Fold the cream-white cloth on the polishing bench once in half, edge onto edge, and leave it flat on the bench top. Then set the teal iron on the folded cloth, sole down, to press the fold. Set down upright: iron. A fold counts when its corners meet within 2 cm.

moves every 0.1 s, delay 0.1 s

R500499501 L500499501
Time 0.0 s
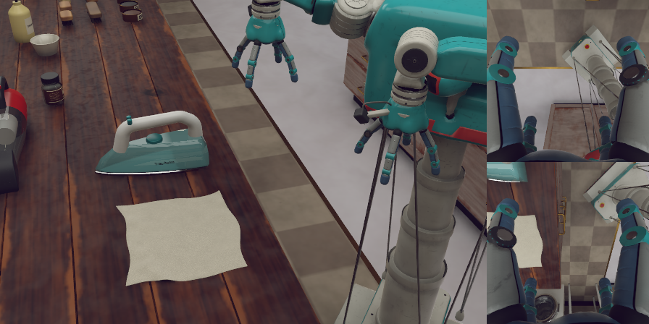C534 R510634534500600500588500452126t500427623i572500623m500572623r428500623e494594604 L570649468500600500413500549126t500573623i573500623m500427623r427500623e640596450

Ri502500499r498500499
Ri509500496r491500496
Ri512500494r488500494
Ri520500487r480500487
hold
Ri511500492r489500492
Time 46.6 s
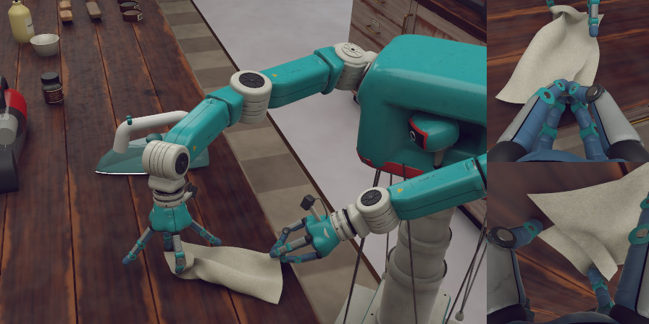C534 R463699457501598482534483408078t500454623i595500610m500545623r406500611e502647528 L516698457413549498463438570000t500505624i507500627m500494626r494500625e628639456

hold
hold
hold
hold
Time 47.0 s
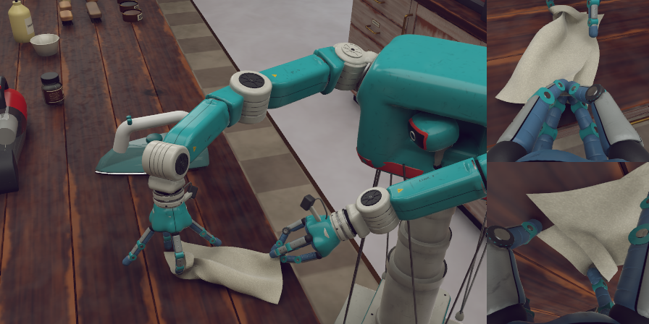C534 R463699457501598482534483408078t500454622i595500610m500545623r406500611e502648528 L516698457413549498463438570000t500505624i507500627m500494626r494500625e628639456

Rt500500501
hold
hold
hold
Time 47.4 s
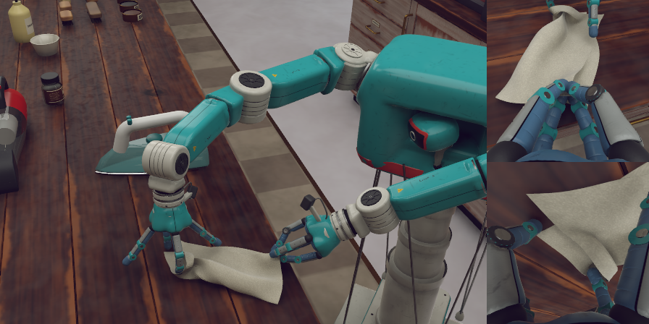C534 R463699457501598482534483408078t500454623i595500610m500545623r406500611e502647528 L516698457413549498463438570000t500505624i507500627m500494626r494500625e628639456

hold
hold
hold
hold
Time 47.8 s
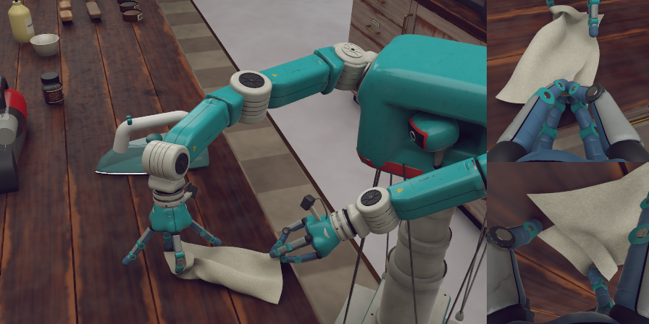C534 R463699457501598482534483408078t500455623i595500610m500545623r406500611e502647528 L516698457413549498463438570000t500505624i507500627m500494626r494500625e628639456

hold
hold
hold
hold
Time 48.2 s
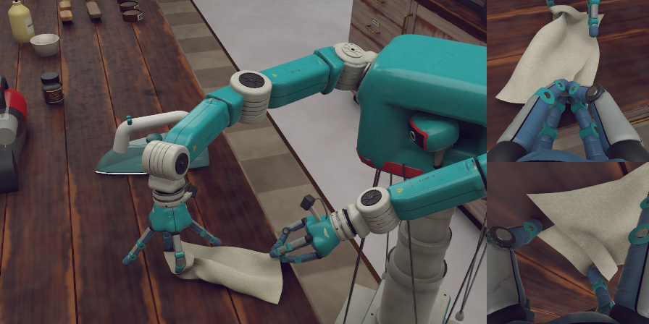C534 R463699457501598482534483408078t500454623i595500610m500545623r406500611e502647528 L516698457413549498463438570000t500505624i507500627m500494626r494500625e628639456

hold
hold
hold
hold
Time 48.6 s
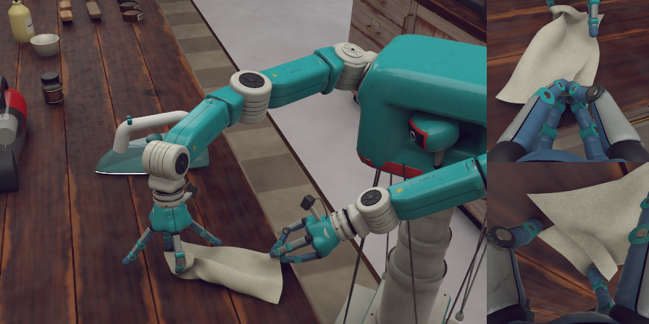C534 R463699457501598482534483408078t500454623i595500610m500545623r406500611e502647528 L516698457413549498463438570000t500505624i507500627m500494626r494500625e628639456

Rt500499501
hold
hold
Rt500499500
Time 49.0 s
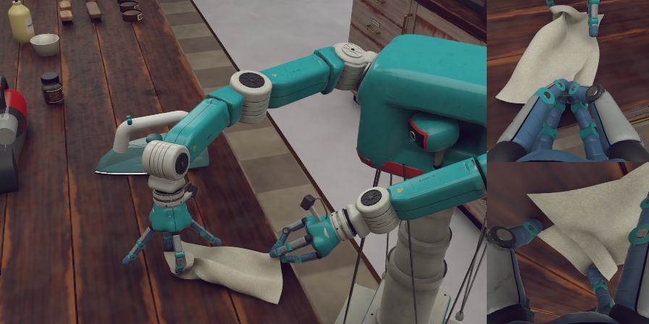C534 R463699457501598482534483408078t500454624i595500610m500545623r406500611e502647528 L516698457413549498463438570000t500505624i507500627m500494626r494500625e628639456

hold
hold
hold
Rt500499500
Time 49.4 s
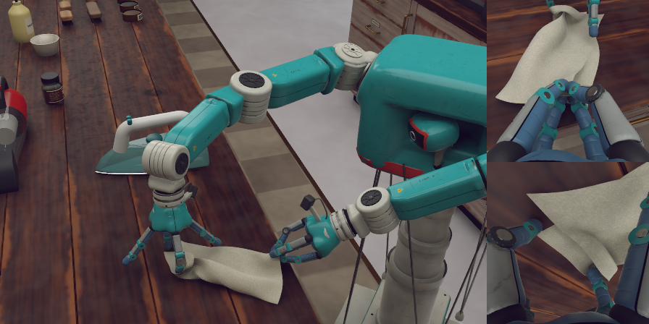C534 R463699457501598482534483408078t500454623i595500610m500545623r406500611e502647528 L516698457413549498463438570000t500505624i507500627m500494626r494500625e628639456

hold
hold
hold
hold
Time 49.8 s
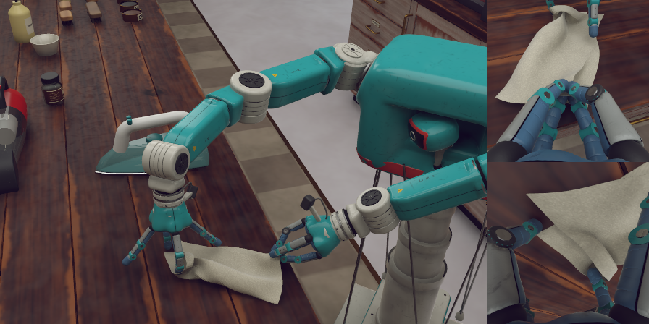C534 R463699457501598482534483408078t500454623i595500610m500545623r406500611e502647528 L516698457413549498463438570000t500505624i507500627m500494626r494500625e628639456

R500500501t500498500m500501500
R499495503t500497500m500502500
R498489505
R498482503499498500500r497500497
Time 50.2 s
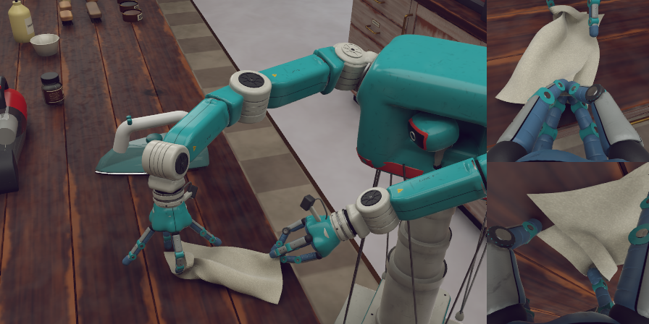C534 R463698457501598482534483408081t500452623i595500610m500546623r406500611e501646529 L516698457413549498463438570000t500505624i507500627m500494626r494500625e628639456

R500479500498495500500t500504500m500496500r498500498
R503482497498492501500t500512500m500488500
R503486496498492501500t500512500m500488500
R502494496498493501500t500512500m500488500
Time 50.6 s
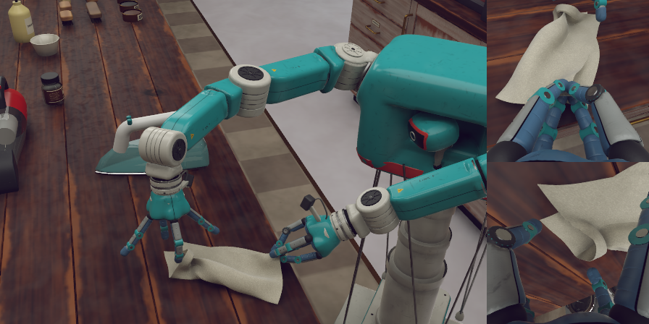C534 R463691457502598480542481411068t500459623i595500610m500540623r407500611e501643528 L516698457413549498463438570000t500505624i507500627m500494626r494500625e628639456

R502501497498494501500t500512500m500488500r497500497
R501503499499496500500t500512500m500487500
R500502500t500512500m500487500
Rt500506498i501500499m500490497r497500498
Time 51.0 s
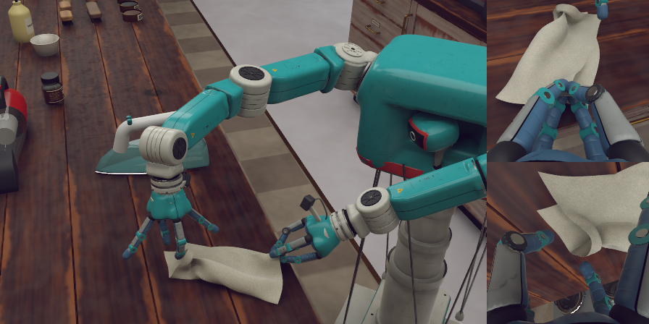C534 R463691455503597478549479415039t500474623i595500610m500526624r407500611e502644527 L516698457413549498463438570000t500505624i507500627m500494626r494500625e628639456

Rt500503500m500496500r497500497
Rt500505498m500493497
Rt500512495i499500501m500484492r501500501
Rt500501499i502500498m500497499r499500499
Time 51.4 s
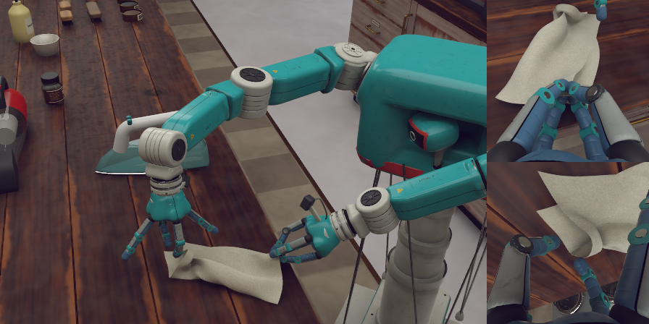C534 R463692455503597478549479415022t500481622i594500610m500517621r405500609e502644527 L516698457413549498463438570000t500505624i507500627m500494626r494500625e628639456

Rt500504499i500500499m500493498r502500502
R500499502t500491504i502500498m500513505r499500499
R500500503500501500500t500492503i503500497
R499501504501502499500i503500497
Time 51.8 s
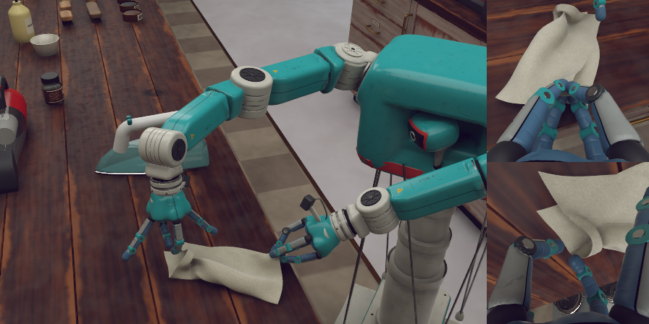C534 R463692456503597478549479415021t500481622i593500612m500515621r406500611e502644528 L516698457413549498463438570000t500505624i507500627m500494626r494500625e628639456

R499504503i503500497
R500507502
R500510502
R500511503
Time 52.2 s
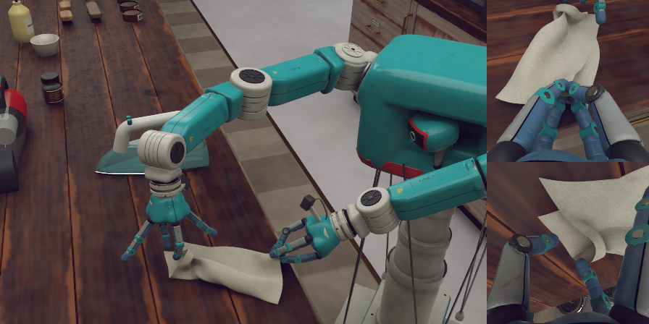C534 R463695456503598479547480414033t500477623i593500612m500523623r405500610e501646528 L516698457413549498463438570000t500505624i507500627m500494626r494500625e628639456

R501510501
R501508500
R501507500
R501505501
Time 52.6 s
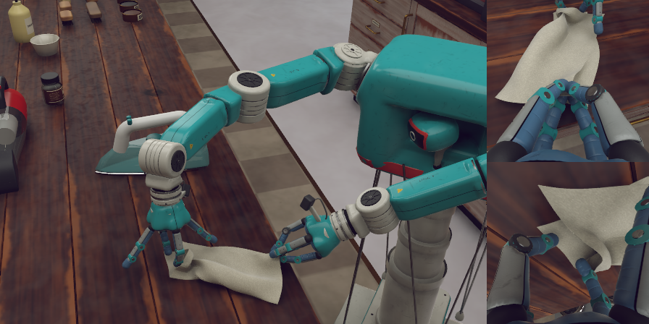C534 R463700456503598479547480414033t500477623i593500612m500523623r405500610e501648528 L516698457413549498463438570000t500505624i507500627m500494626r494500625e628639456

R501503500
hold
R501502500
Rt500497501
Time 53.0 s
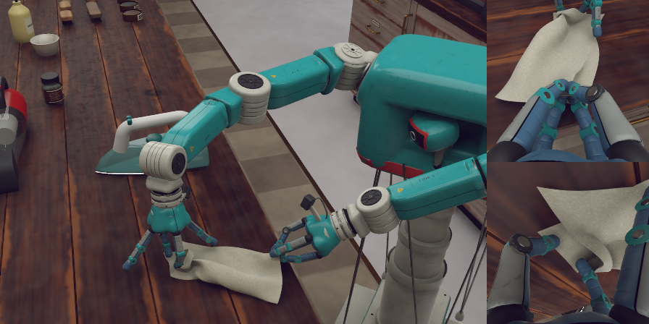C534 R463700456503598479547480414031t500478622i593500612m500523623r405500610e501648528 L516698457413549498463438570000t500505624i507500627m500494626r494500625e628639456

hold
Rt500496502
R501502501
R501502503503498501500t500495502
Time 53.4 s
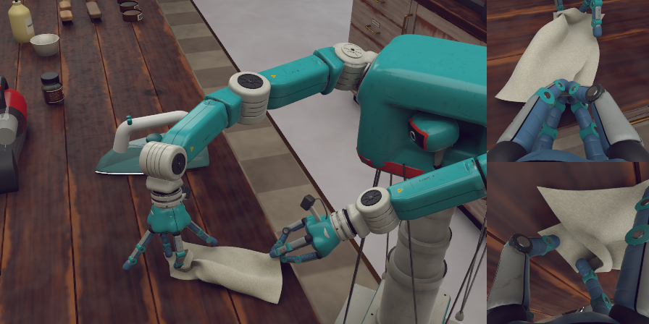C534 R463700456503598479547480414031t500478622i593500612m500523623r405500610e501648528 L516698457413549498463438570000t500505624i507500627m500494626r494500625e628639456

R502503506506496504500
R502503507507496504500t500494502
R501503509507498503500t500490502m500504500
R501503506505502502500t500479501m500513500
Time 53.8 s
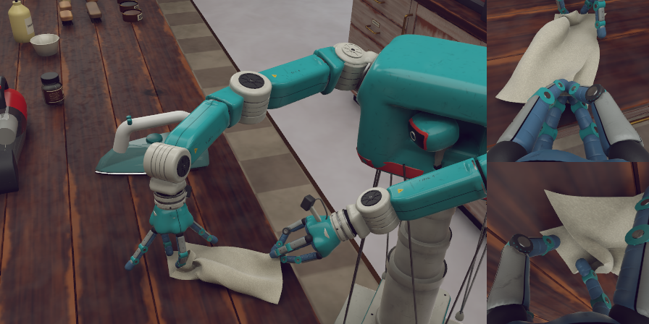C534 R463701458499599487552489415031t500479622i593500612m500523623r405500610e502648527 L516698457413549498463438570000t500505624i507500627m500494626r494500625e628639456

R500502503503506501500t500468500m500520500
R499502502502507501500t500464498m500521500
R499503501501507500500t500470497
R500502501500506500500t500479497m500511500
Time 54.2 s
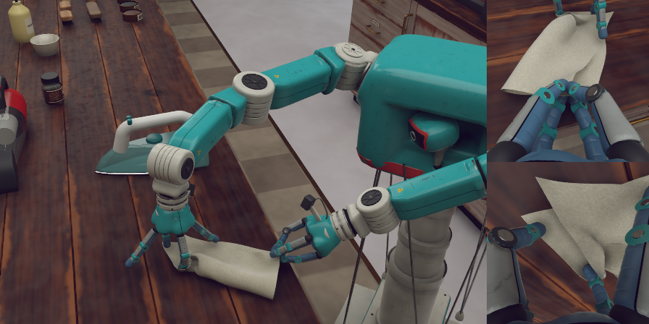C534 R463701459496600491545494411079t500449622i593500612m500541623r405500610e503648526 L516698457413549498463438570000t500505624i507500627m500494626r494500625e628639456

R500501501500505500500t500489498m500509499
R500500501500505500500t500498500m500507499
R501499500500505500500t500510503m500495500r499500499
R501499501499504500500t500520503i502500499m500484499r501500500
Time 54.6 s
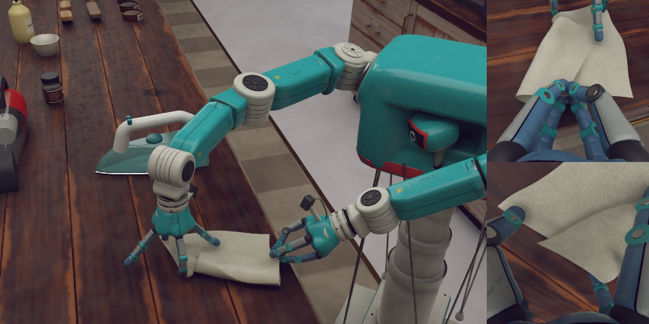C534 R463701459496600492539494408101t500435620i593500612m500549623r405500610e503648525 L516698457413549498463438570000t500505624i507500627m500494626r494500625e628639456

R501499501499504499500t500527501i499500501m500474496r503500502
R500501500498504499500t500529498i497500503m500471492r504500504
R501501498498503499500t500518499i494500504m500484496r504500503
R501500499499503499500t500491502i504500496m500521504r497500497
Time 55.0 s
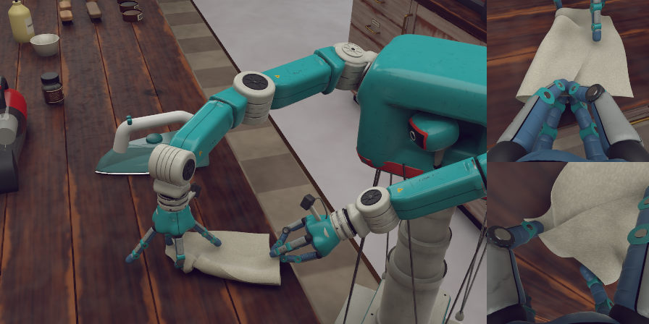C534 R463701459495600492533494406044t500465621i591500613m500522618r411500614e503647526 L516698457413549498463438570000t500505624i507500627m500494626r494500625e628639456

R501499500499503499500t500482503m500528506r494500495
R501500500499502499500t500480501r493500494
R499501501499502499500t500485500m500510500r495500496
R499501501499502499500t500490500
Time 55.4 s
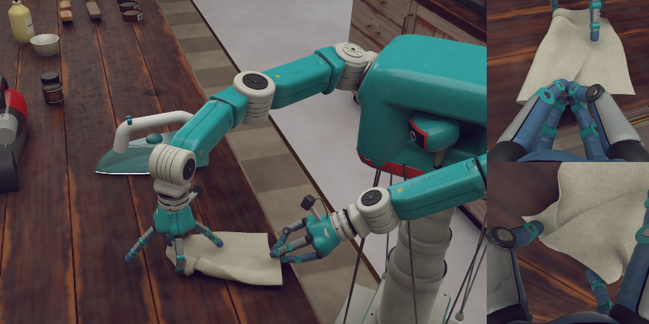C534 R464700459496600491529493405077t500454623i595500609m500544624r406500611e503647526 L516698457413549498463438570000t500505624i507500627m500494626r494500625e628639456

R500501501499502498500
Rt500497500
Rt500499500
Rt500501500
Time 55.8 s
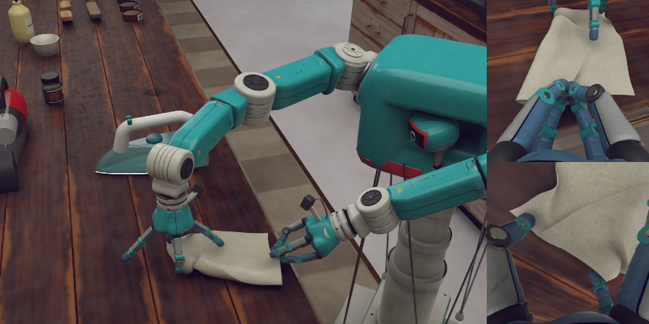C534 R464700459497600491527492404089t500446623i596500608m500548623r404500608e504647525 L516698457413549498463438570000t500505624i507500627m500494626r494500625e628639456

Rt500503500
Rt500504501
Rt500504501
Rt500505501 Le503504497
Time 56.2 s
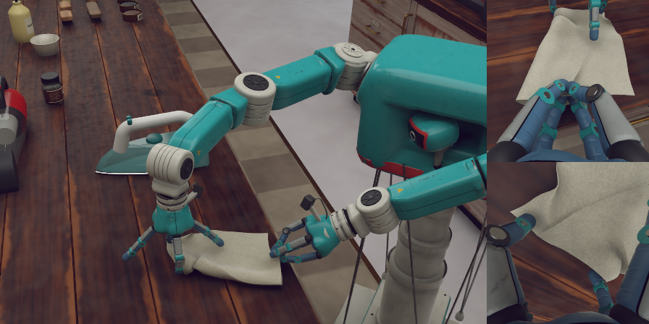C534 R463700459497600491527492404088t500447623i596500608m500548623r404500608e504647525 L516698457413549498463438570000t500505624i507500627m500494626r494500625e628639456

Rt500506500 Le502509495
Rt500506500
Rt500506500 L500496506
Rt500506500 L498490513
